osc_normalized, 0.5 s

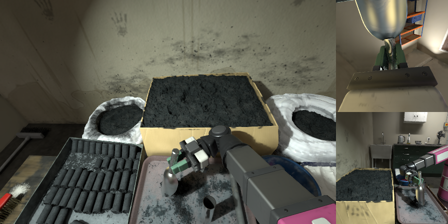R 463 353 219, -51 85 -13, -86 -51 0, 21. Camera 198 296 698, 72 14 -68, 10 -99 -10

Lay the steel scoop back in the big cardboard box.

[0.017, -0.023, -0.020, 0.057, 0.044, -0.002, 0.99]
